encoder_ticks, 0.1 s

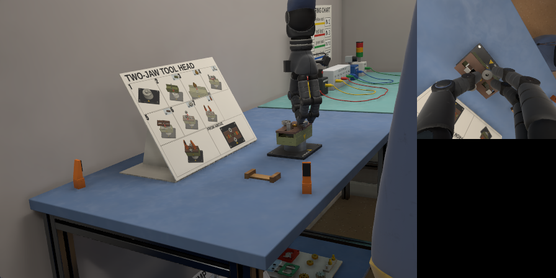R joints 126 38 -134 107 -63 21 -8, 758 -285 968, 0 0 -100, -95 32 0, 19, tips 0 -22 177, 15 20 178, -15 20 178. Torso joints 630. Camera -172 577 1233, 83 -50 -25, -53 -85 -7
3487,2475,523,3261,1327,2290,1952,19,0,-22,177,15,20,178,-15,20,178,630

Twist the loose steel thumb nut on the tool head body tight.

3503,2461,494,3263,1355,2299,1677,20,0,-22,176,15,20,178,-15,19,178,630
